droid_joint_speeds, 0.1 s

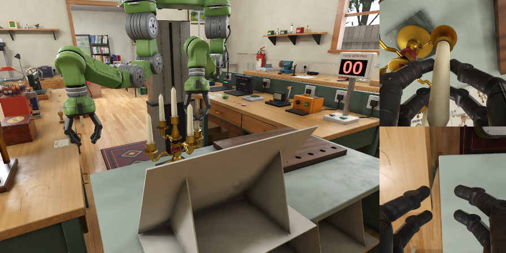R joints 47 -14 78 47 121 146 -16, 372 -509 1030, 0 0 -100, 0 100 0, 29, tips 18 -23 147, 18 22 147, -18 22 147, -18 -22 147. L joints -43 -16 87 42 39 -123 -31, 443 -120 1064, 22 -12 -97, 42 91 -2, 13, tips 19 13 147, 18 -16 147, -18 -6 143, -18 6 143. Torso joints 814. Base. Camera 1176 -513 1321, -85 42 -33, 45 89 -2

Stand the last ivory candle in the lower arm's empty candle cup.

[0.00, 0.00, 0.00, 0.00, 0.00, 0.00, 0.00, 0.77, 0.000, 0.000, 0.000, 0.000, 0.000, 0.000, 0.000, 0.000, 0.000, 0.000, 0.000, 0.000, -0.01, -0.01, -0.03, 0.01, -0.03, 0.05, -0.02, 1.00, 0.000, 0.000, 0.000, 0.000, 0.000, 0.000, 0.000, 0.000, 0.000, 0.000, 0.000, 0.000, 0.000, 0.000, 0.000, 0.00]
